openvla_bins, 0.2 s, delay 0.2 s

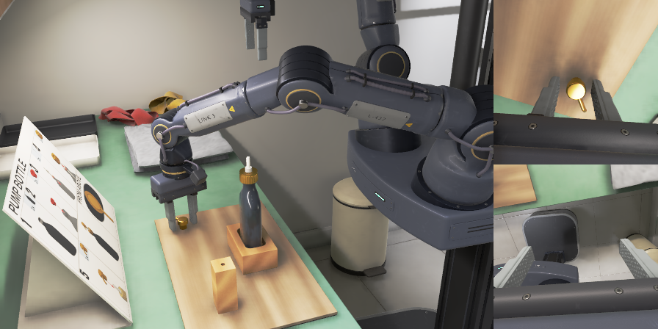R 22 -276 1242, 4 90 43, -22 -41 88, 110. L -142 126 1155, 4 90 43, -84 27 -48, 40. Base. Camera 633, -4 -90 -43

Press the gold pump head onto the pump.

128 128 128 128 128 128 255 128 128 128 128 128 128 26 128 128 128
